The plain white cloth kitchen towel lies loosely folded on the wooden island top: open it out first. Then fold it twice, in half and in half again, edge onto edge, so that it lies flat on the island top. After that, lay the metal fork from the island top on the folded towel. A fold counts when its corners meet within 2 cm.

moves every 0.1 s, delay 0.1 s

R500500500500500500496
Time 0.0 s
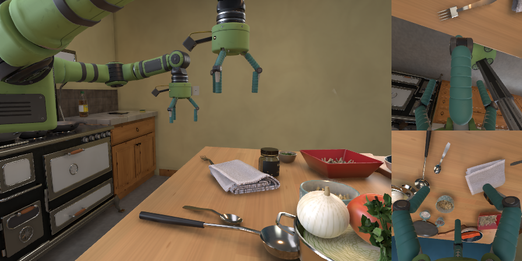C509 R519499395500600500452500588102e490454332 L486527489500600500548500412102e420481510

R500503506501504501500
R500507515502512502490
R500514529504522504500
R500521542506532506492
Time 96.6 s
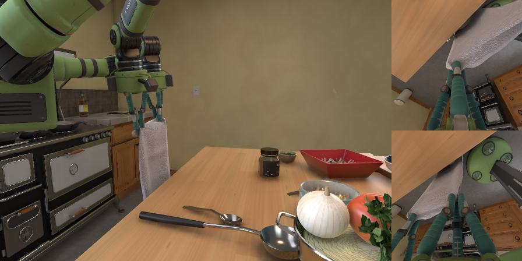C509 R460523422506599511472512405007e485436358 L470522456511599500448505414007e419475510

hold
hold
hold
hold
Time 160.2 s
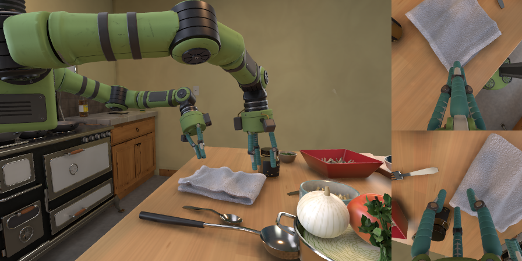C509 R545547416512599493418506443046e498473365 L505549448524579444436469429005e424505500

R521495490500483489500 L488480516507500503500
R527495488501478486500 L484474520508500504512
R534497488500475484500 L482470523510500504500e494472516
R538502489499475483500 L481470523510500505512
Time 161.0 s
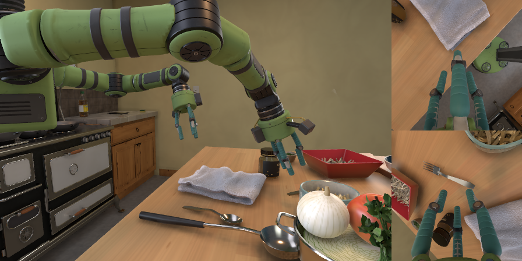C509 R566548410543590505459525412042e499474356 L495533461518590460438478424051e420491509

R519508499498491493500 L493490507
R509504500499496496500
hold
L500500500500500501500
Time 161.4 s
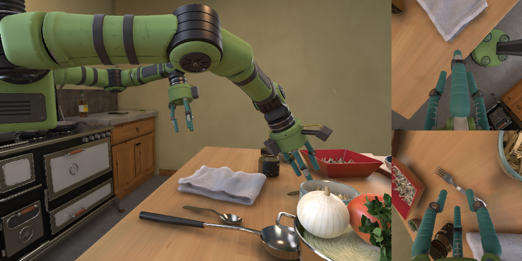C509 R574551409552585510475526407043e499477357 L491528464516593465439482423051e419487510

L500500500
hold
R500500500501500500497
R503504500
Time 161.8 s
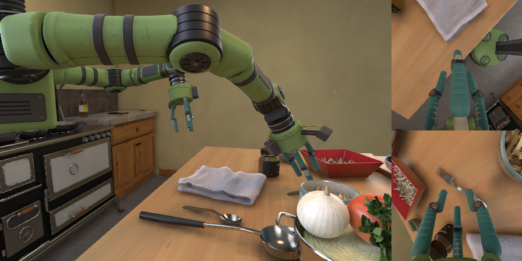C509 R574551409552585510476526406043e499478357 L491528464515593466439481423051e419487510

R506509501
R510516501
R513520502
R512519502
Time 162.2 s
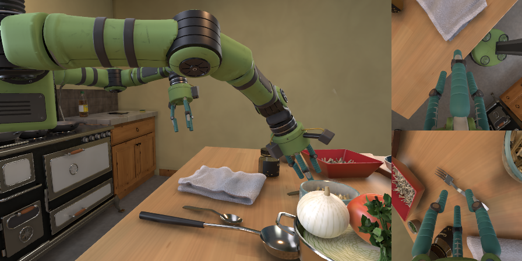C509 R576554409552585510476526407039e499480359 L491528464515593466439481423051e419487510

R509516502500500500491
R505511501
R502508500500500500476
R501505500
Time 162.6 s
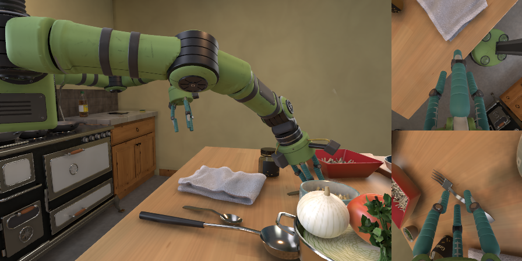C509 R579560410552585510476526407030e498486364 L491528464515593466439481423051e419487510

R500504500
hold
hold
hold
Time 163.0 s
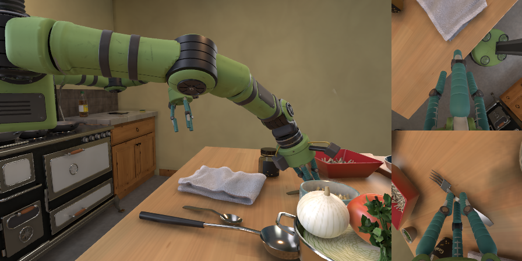C509 R579561410552585511476527407015e498487365 L491528464515593466439481423051e419487510

R500502500500500500485
hold
hold
hold
hold
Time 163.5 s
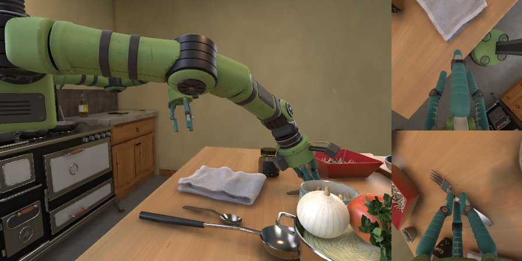C509 R579561410552584511476527407015e498487364 L491528464515593466439481423051e419487510

hold
R500503499499500501500
hold
hold
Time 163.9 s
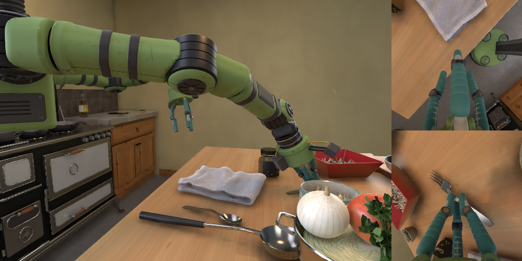C509 R580561410553584510476527407011e498487365 L491528464515593466439481423051e419487510

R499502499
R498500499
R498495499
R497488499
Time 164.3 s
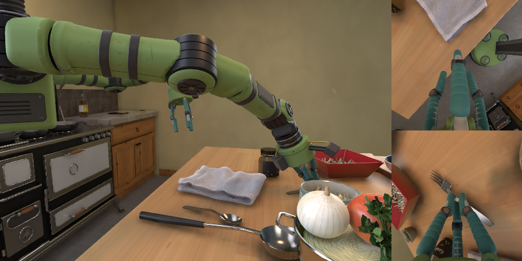C509 R579561410552585510476526407011e498487364 L491528464515593465439481423051e419487510

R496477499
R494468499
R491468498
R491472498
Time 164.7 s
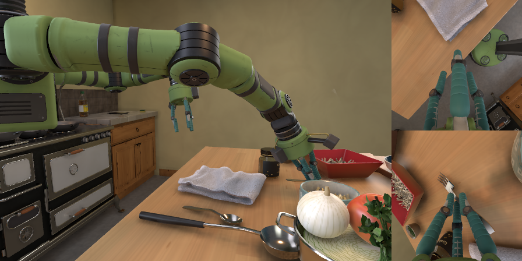C509 R578555410552585510476526407013e499482361 L491528464515593465439481423051e419487510

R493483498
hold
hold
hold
